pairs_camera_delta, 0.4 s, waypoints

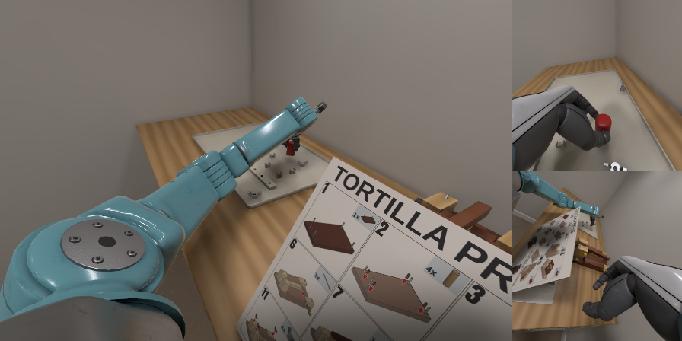R 361 149 -42, 0 86 52, 0 -52 86, 17, tips 15 24 124, 15 69 125, 7 44 74. L 116 -82 810, 37 52 77, 71 37 -60, 14, tips 15 -25 124, 15 -63 125, 7 -45 62. Base. Head 60 31. Camera 409, 0 -86 -52

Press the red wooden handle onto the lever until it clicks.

R: position x=+0 y=+0 z=+0 grip=+1 thumb thumb_x=+0 thumb_y=+0 thumb_z=+0 index index_x=+0 index_y=+0 index_z=+0 middle middle_x=+0 middle_y=+0 middle_z=+0 | L: position x=-8 y=+13 z=-19 rotation rx=-10.9 ry=+15.6 rz=+30.3 grip=-14 thumb thumb_x=+2 thumb_y=-17 thumb_z=-5 index index_x=+3 index_y=+16 index_z=-6 middle middle_x=+0 middle_y=+0 middle_z=+0 | base forward=+0 left=+0 turn_left=+0.0
